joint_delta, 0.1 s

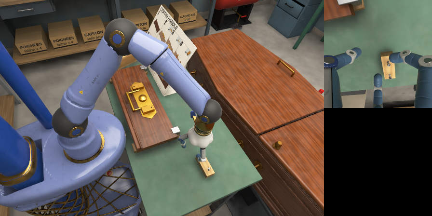R joints -13 37 -51 105 35 55 -13, 466 -187 72, -1 1 -100, 76 -65 -1, 58, tips 0 -46 147, 28 16 135, -28 16 135. Torso joints 530. Base. Camera 187 -467 809, 25 56 -79, 92 -38 2

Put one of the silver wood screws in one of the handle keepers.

R578557508414524538525481t500512488i491495498m508495498
